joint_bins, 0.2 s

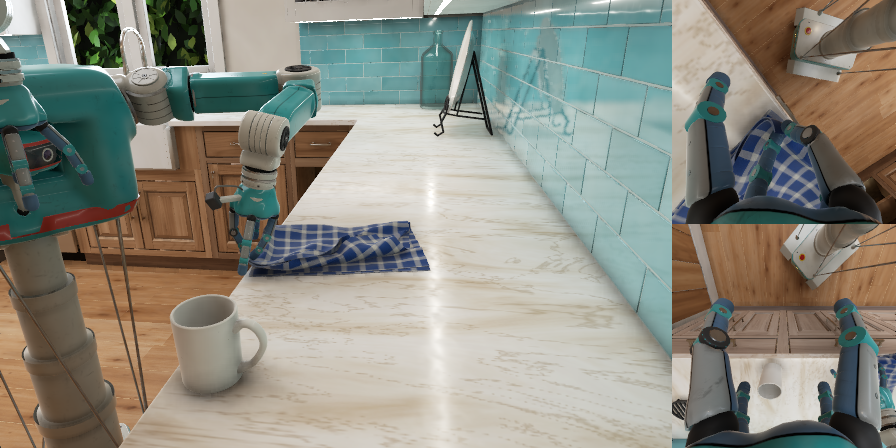R joints 106 28 -70 84 107 -97 -10, 418 1 233, 0 0 -100, 0 100 0, 126, tips 0 -73 123, 72 0 123, 0 72 123, -72 0 123. L joints 61 77 -64 113 -80 79 -77, 386 312 44, -12 -17 -98, -55 -81 21, 0, tips 0 5 125, 76 0 122, 0 -7 127, -75 0 122. Torso joints 479. Camera 1141 -23 401, -77 53 -36, 58 81 -3

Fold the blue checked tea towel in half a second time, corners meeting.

129 128 128 127 128 127 128 255 128 128 128 128 128 128 128 128 128 128 128 128 126 127 123 121 132 122 119 0 128 128 128 128 128 128 128 128 128 128 128 128 126
